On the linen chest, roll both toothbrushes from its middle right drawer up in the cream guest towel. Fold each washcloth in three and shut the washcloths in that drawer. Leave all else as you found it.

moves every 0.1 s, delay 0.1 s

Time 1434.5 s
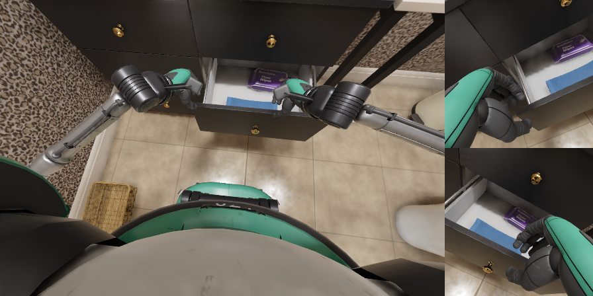C574 R539612317476597502510501599031t515524624i521570625m504570625r487571622l472572609e620558244 L480613323524597497490500401030t515476624i521431626m504430626r488430622l472428609e397579249 E506560

R499512499e496526494 L500512499499500500500e507520494
R498523499499500500500e495540492 L500523499e509532492
R499528500e494546491 L500528500e510536492
R499528500e493546491 L500528500e509536492
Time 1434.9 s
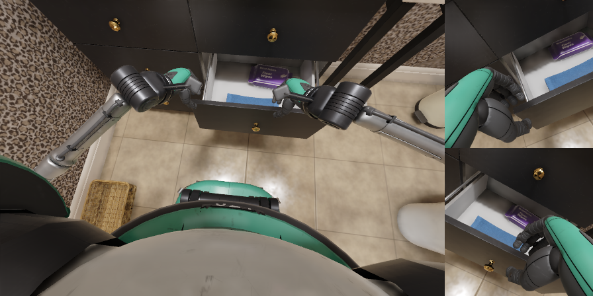C575 R538612315476597501511501599031t515524624i521570625m504570625r487571622l472572609e618562240 L479614321524597496490499401030t515476624i521431626m504430626r488430622l472428609e400582245 E506560

R499523500500499500500e494542493 L500524500e508534494
R499519500e494541493 L500520499e508533495
R499514500501500500500e493541494 L500515500e509533497
Re492536494 L500506500501500500500e510529498
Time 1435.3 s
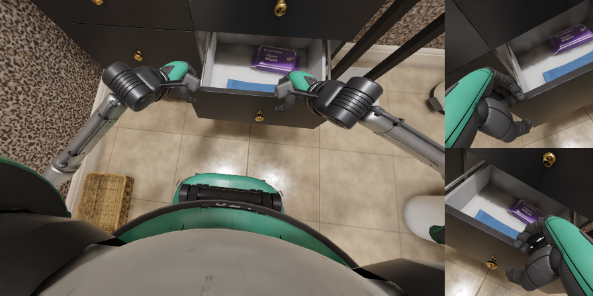C579 R538610309476597500510502599031t515524624i521570625m504570625r487571622l472572609e615567231 L478612315524597496490499400030t515476624i521431626m504430626r488430622l472428609e402583236 E506560

R499499501501500500500e493522495 L500499501e508516498
hold
hold
hold
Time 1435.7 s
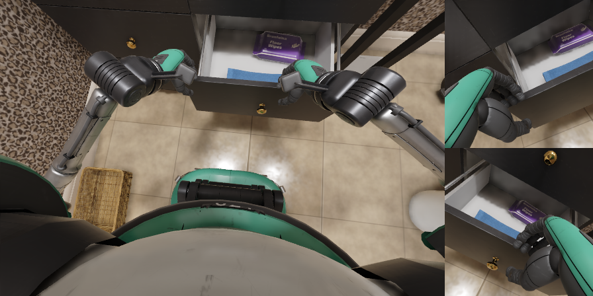C581 R537604306476597502510501599031t515524624i521570625m504570625r487571622l472572609e612571226 L478606312524597498490500400030t515476624i521431626m504430626r488430622l472428609e405584232 E506560

hold
R500501500 E492492
E477475
E463459
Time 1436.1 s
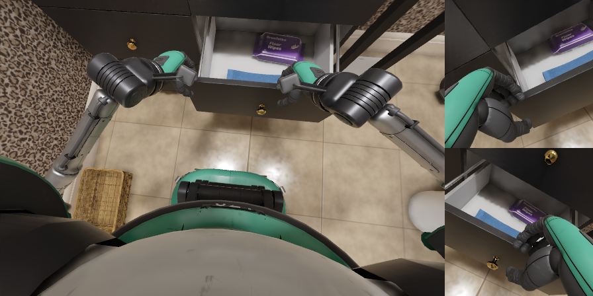C581 R537605306476597501510501600031t515524624i521570625m504570625r487571622l472572609e612571226 L478607312524597497491500400030t515476624i521431626m504430626r488430622l472428609e405584231 E506560

E463458
hold
hold
hold
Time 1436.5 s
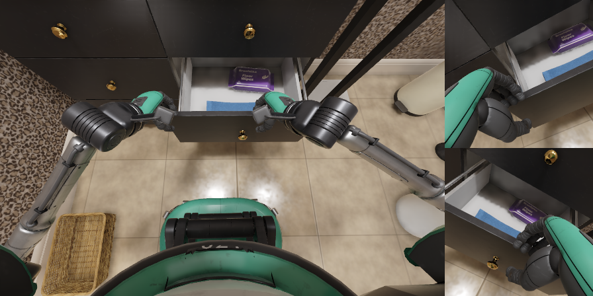C572 R528606307476597498497501600031t515524624i521570625m504570625r487571622l472572609e613572238 L468608305524597500504500400030t515476624i521431626m504430626r488430622l472428609e406586216 E498551

hold
hold
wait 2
R500501499502499500500i500499500m500499500r500499500
R501504499505498500500t500502500i500498500m500498500r500498500l500498500
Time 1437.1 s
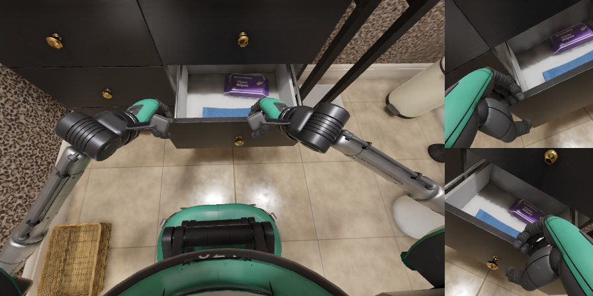C571 R527607307476597498495501600031t515524624i521570625m504570625r487571622l472572609e613572239 L467608304524597501505500400030t515476624i521431626m504430626r488430622l472428609e407586214 E497550

R501507498508497499500t501504500i500499500m500499500
R501509498510496499500t501509498i500497499m500499499r500496500l500496500
R501512498512495499500t500502500i500497500m500497500
R501515498514494500500t500505499i500497500m500498500r500496500l500496500
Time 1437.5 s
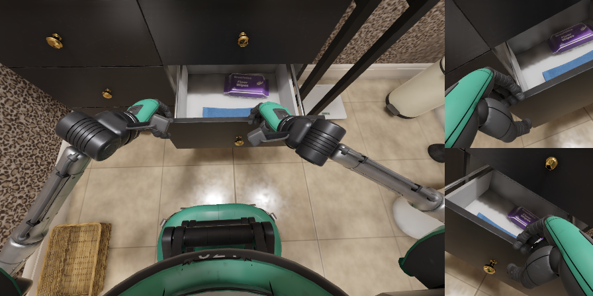C571 R527610307477597509491489599023t516530623i521567625m504568624r487567622l472569609e614571235 L467608304524597501505500400030t515476624i521431626m504430626r488430622l472428609e407586214 E497550

R500517498515494500500t499498501i500501501m500500501l500498500
R501518498515494499500t500502501i500497501m500496501r500496500l500496500
R500519498515494499500i500496500m500496500
R500520499515495500500t500504500i500494500m500495500r500496500l500496500
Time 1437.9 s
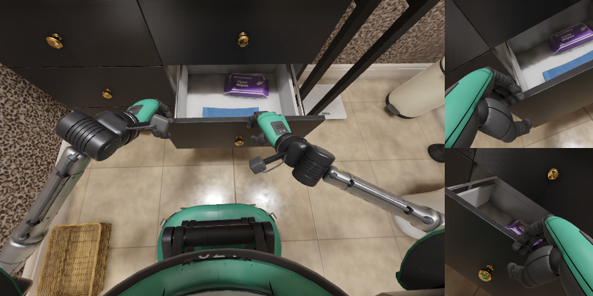C571 R527617307477593527482468593020t515530624i521565626m504565626r487563622l472565609e616569228 L467608304524597501505500400030t515476624i521431626m504430626r488430622l472428609e407586214 E497550

R499522500515496501500t500502499i500497499m500499499
R499523501516497501500t501509497i500495498m500497499r500497500l500497500
R498523502515498501500t500503500i500497500m500496500e478519471
R498520503513499501500t500504499i500498500m500499500r500498500l500498500
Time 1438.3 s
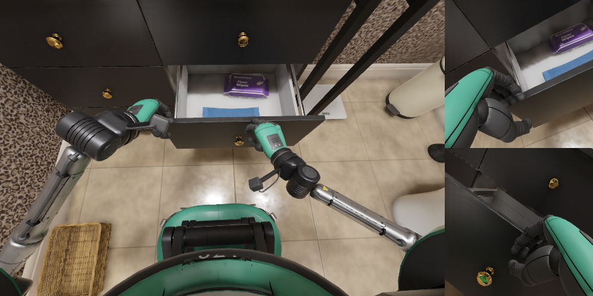C571 R527626309475585546478449583008t516537623i521559624m504561625r487559622l472561609e612574217 L467608304524597501505500400030t515476624i521431626m504430626r488430622l472428609e406586214 E497550

R499516503510499501500t499496502i500502501m500500501
R499512501506499500500t500499500i500499500m500499500l500499500
R499506501503499500500t501509497i500495498m500496499
R500501501t500501500i500499500m500498500
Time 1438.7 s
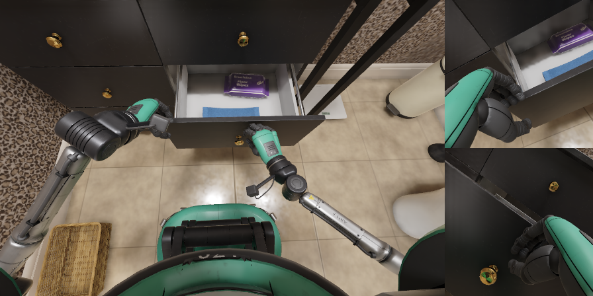C571 R527631310474579556477439576008t515536624i521558625m504559625r487558622l472560609e603580208 L467608304524597501505500400030t515476624i521431626m504430626r488430622l472428609e407586214 E497550

Rt500502500i500499500m500499500
Rt500507498i500497499m500498499
Rt500498501i500501501m500499500
Rt500503499i500498500m500498500
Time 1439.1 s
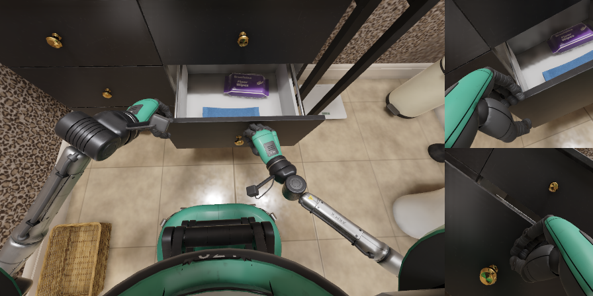C571 R527632310474579556477439575000t516543622i521555624m504557624r487558622l472560609e602580208 L467608304524597501505500400030t515476624i521431626m504430626r488430622l472428609e407586214 E497550

Rt499494502i500502501m500501501
hold
R500499499
hold
hold
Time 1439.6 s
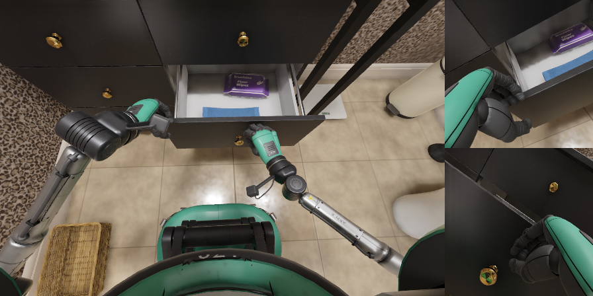C571 R527631310474579556477439575005t515537624i521557625m504557625r487558622l472560609e602580208 L467608304524597501505500400030t515476624i521431626m504430626r488430622l472428609e407586214 E497550

hold
R500501502501500500500
R500502505502501500500
R499503508503501500500
R499503510504501501500
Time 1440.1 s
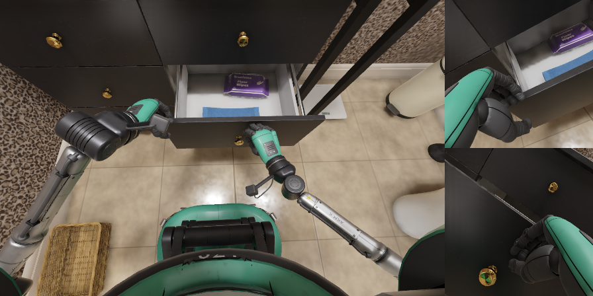C571 R527632311474578558478437574005t515537624i521557625m504557625r488556621l472560609e601581208 L467608304524597501505500400030t515476624i521431626m504430626r488430622l472428609e406586214 E497550

R500503514504500501500
R500503517503500501500r500504501
R500503518503500500500
R499503518r499505501
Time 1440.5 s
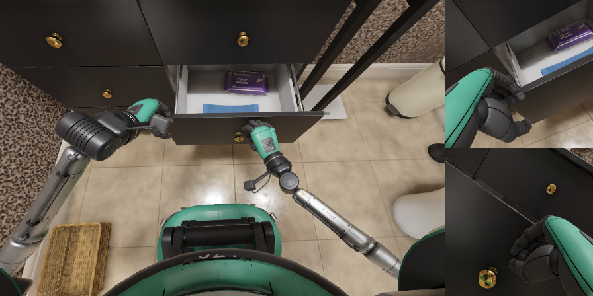C571 R527633316474574562479433571005t515537624i521557625m504556625r488555621l472560609e598583209 L467608304524597501505500400030t515476624i521431626m504430626r488430622l472428609e407586214 E497550

R499502518501500501500m499501501r499505502
R500501518501500501500r499506502
R500501519501500500500
R500501519501500500500
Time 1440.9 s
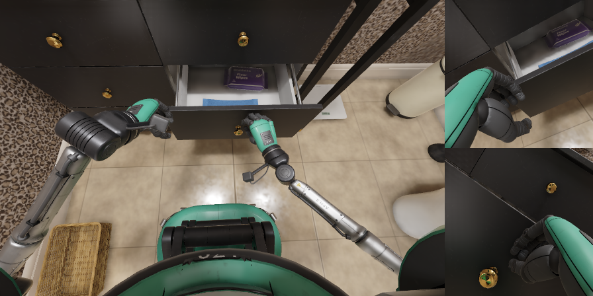C571 R526633323474572564479431569005t515537624i521557625m503557626r488556621l472560609e596586214 L467608304524597501505500400030t515476624i521431626m504430626r488430622l472428609e407586214 E497550

R500501519502500501500r499505502
R500501518m501500499
R500501518501500500500
R500501519501500500500
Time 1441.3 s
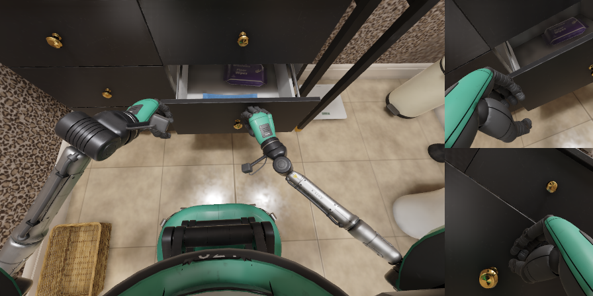C571 R526633330473570566480429568005t515537624i521557625m504557625r487558622l472560609e594588219 L467608304524597501505500400030t515476624i521431626m504430626r488430622l472428609e407586214 E497550

R500501519
R500501519501499501500
R500501518501499501500
R500501519501500500500
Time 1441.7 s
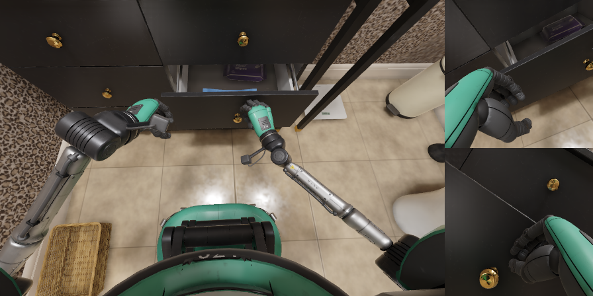C571 R526634337472569567480427566005t515537624i521557625m504557625r487558622l472560609e593590224 L467608304524597501505500400030t515476624i521431626m504430626r488430622l472428609e407586215 E497550

R500501519501500500500
R500500519
R500500518501500501500
R500501518r500504501
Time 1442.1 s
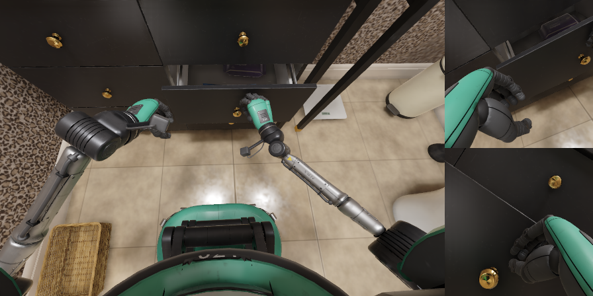C571 R525634343472568568480426565005t515537624i521557625m504557625r487558622l472560609e591590230 L467608304524597501505500400030t515476624i521431626m504430626r488430622l472428609e407586214 E497550

R501501518
R500501519500500500500r500503500
R500501519501500500500
R500500519
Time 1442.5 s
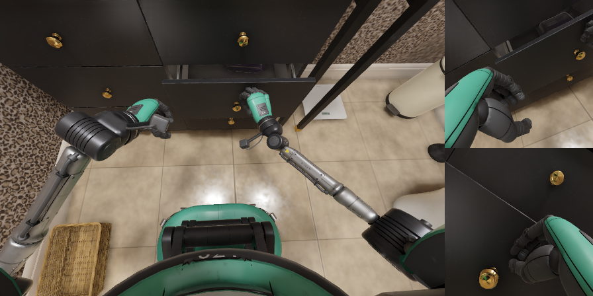C571 R525634350472566570481425564005t515537624i521557625m504557625r488558621l472560609e590590236 L467608304524597501505500400030t515476624i521431626m504430626r488430622l472428609e407586215 E497550

R500500518r499504501
R500500518500500500500
R501500518501500500500
R501500519r499504502
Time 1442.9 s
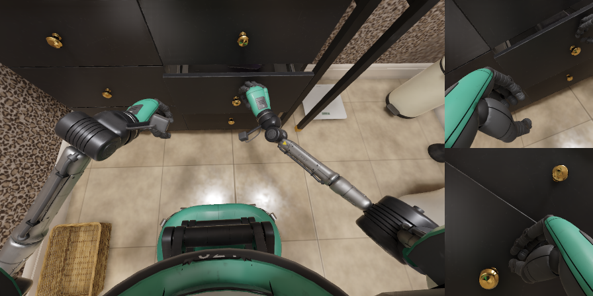C571 R525634357472565570481424563005t515537624i521557625m504557625r488558621l472560609e588590242 L467608304524597501505500400030t515476624i521431626m504430626r488430622l472428609e407586215 E497550

R501500518
R501500516500500501500
R501500512
R501500509
